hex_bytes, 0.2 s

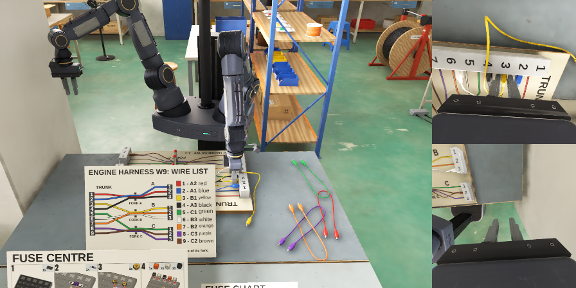R -620 547 1321, 0 100 0, -100 0 -1, 23. L 72 827 1068, 1 100 1, 1 1 -100, 15. Base. Camera 878, 0 52 85, 100 0 0

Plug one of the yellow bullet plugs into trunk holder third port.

800800800800800800C95800800800800800800C2A800800800
